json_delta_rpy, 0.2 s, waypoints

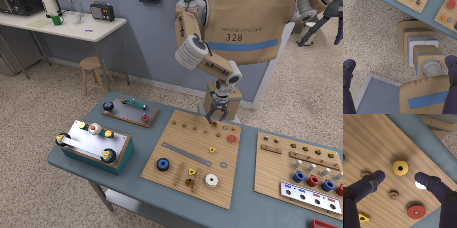R 282 -140 934, 0 0 -100, -21 98 0, 43, tips 0 -30 146, 0 29 146. L 282 202 1341, 0 0 -100, 0 -100 0, 126, tips 0 75 146, 0 -74 147. Base. Camera 915 -449 1653, -70 8 -71, 11 99 0

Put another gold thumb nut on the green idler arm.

{"right": {"position": {"x": -1.0, "y": -0.3, "z": -9.2}, "thumb": {"thumb_x": 0.0, "thumb_y": 0.1, "thumb_z": 0.0}}, "left": {"position": {"x": 0.0, "y": 0.1, "z": 0.0}, "rotation": {"roll": 0.1, "pitch": 0.0, "yaw": 0.0}}, "base": {"forward": -0.1, "left": 0.1, "turn_left": 0.0}}
